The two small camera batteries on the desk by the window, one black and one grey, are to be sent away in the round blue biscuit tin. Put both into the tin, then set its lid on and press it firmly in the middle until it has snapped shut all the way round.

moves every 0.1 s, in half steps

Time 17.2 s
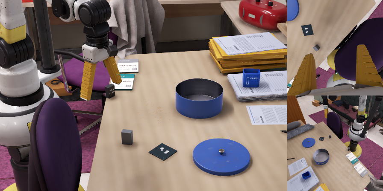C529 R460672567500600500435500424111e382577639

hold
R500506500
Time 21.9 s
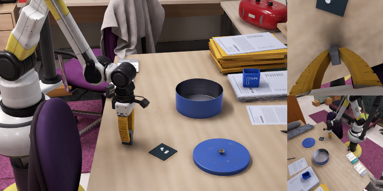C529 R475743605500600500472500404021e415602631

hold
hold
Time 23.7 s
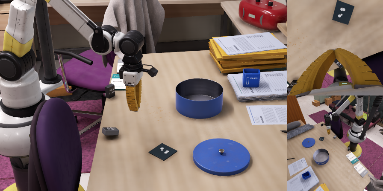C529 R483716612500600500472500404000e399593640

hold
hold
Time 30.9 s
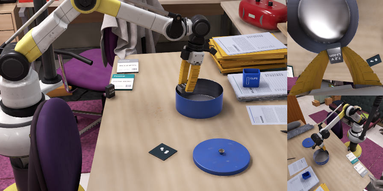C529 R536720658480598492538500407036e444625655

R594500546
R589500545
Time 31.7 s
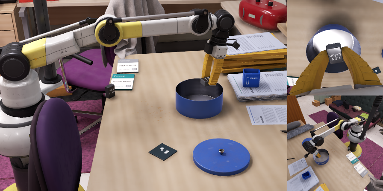C529 R558720669480598492535500406036e460658661

R502504499
R500522500
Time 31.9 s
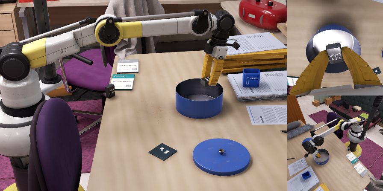C529 R558721669480598493535500406036e460658661

R500548500
R500568500
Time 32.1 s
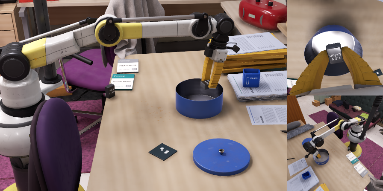C529 R558726669481598493535500406036e460658661

R500578500
R500578500
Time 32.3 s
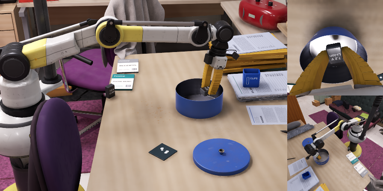C529 R558734669480598493535500406036e461660661

R500568500
R500550500
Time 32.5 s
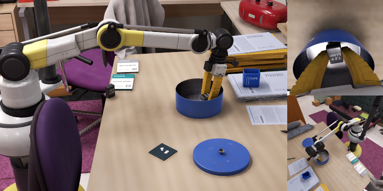C529 R558741669480598493535500406036e462663661

R500536500
R500518500
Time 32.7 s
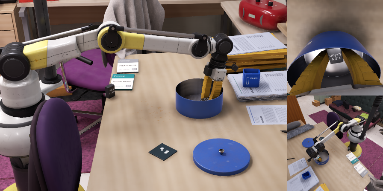C529 R558746669480598493535500406036e462665661

hold
hold
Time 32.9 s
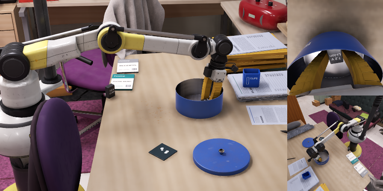C529 R558746669481598493535500406036e462665661

R500502500500500500528
hold
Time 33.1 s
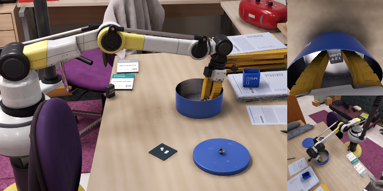C529 R558746669481598493535500406036e462665661

hold
hold
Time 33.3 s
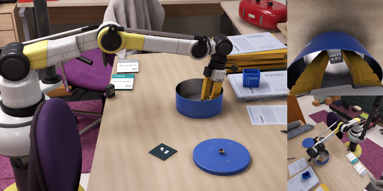C529 R558746669481598493535500406039e462665661

hold
hold
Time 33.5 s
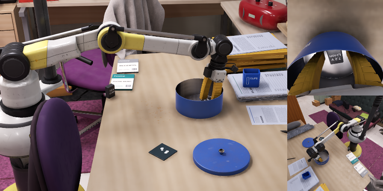C529 R558747669481598493535500406062e462665661

hold
hold
R500470500500500500491
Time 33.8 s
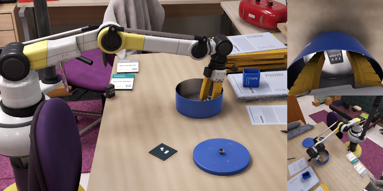C529 R558746669481598493535500406062e462665661

R500438500
R497410500500498500500
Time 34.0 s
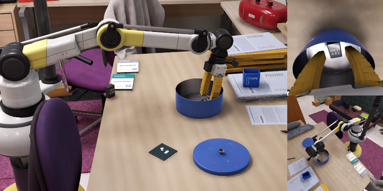C529 R558738669481598493535500406053e461662661

R493402500502496499500
R469408508502492496500
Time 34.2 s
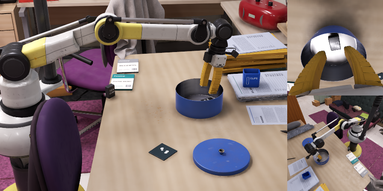C529 R558730669481598493537500407053e460656661

R442426515502488496500
R414452524502486496500
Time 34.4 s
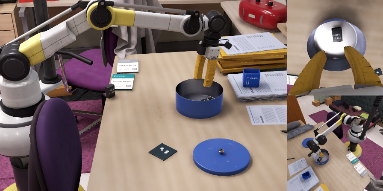C529 R550720671484598493542500409053e454641661

R399480528502486496500
R389496530504486495500
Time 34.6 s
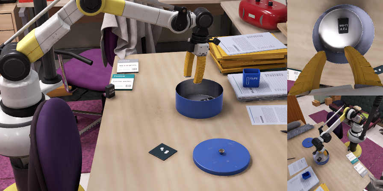C529 R542719673486599493545500411053e445627662

R386498530505486497500
R389500530503486498500
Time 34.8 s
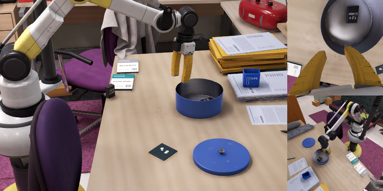C529 R527719677489599494551500414053e436616662

R392500531503486498500
R387500531504484499500
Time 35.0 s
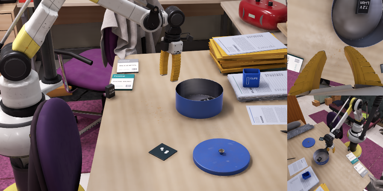C529 R515719680491599494555500417053e428609662

R390500529504484499500
R389502530503486498500
